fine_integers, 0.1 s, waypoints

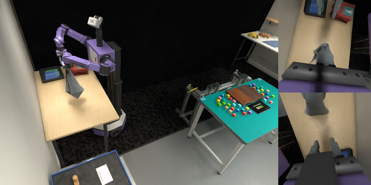R 424 -42 1185, 4 23 -97, 99 -14 0, 41. L 428 101 1193, -6 -52 -85, -99 11 0, 2. Base. Camera 761 1651 2219, -47 -60 -65, -83 56 8
42354,-4247,118537,-22442,-19578,-2699,4051,42758,10110,119291,17852,-20029,5108,194,0,0,0

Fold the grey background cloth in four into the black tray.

42774,-4661,118419,-21287,-18226,-4927,4051,42918,12819,122254,19017,-21572,3215,0,-6,-4,9
